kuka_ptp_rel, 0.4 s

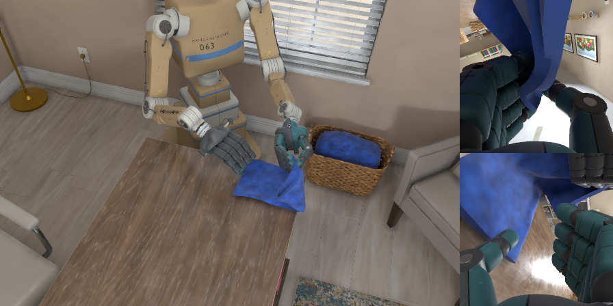R joints 33 25 97 43 -57 1, 756 -207 883, 82 41 -40, 46 -5 89, 54, tips 0 -41 181, 43 38 184, 14 38 184, -14 38 184, -43 38 184. L joints 65 -2 45 -132 14 35, 913 -79 985, 88 -48 1, 46 84 27, 1, tips 0 17 181, 43 -10 184, 14 -10 184, -14 -10 184, -43 -10 184. Torso joints 366. Camera 1728 -751 2145, -61 31 -73, 45 89 0

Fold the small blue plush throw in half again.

R: PTP_REL {A1 0.19, A2 1.03, A3 -1.22, A4 2.20, A5 1.20, A6 2.46}
R: GRIP(53.7)
L: PTP_REL {A1 -0.53, A2 0.76, A3 2.40, A4 -1.05, A5 4.31, A6 -0.26}
L: GRIP(0.0)
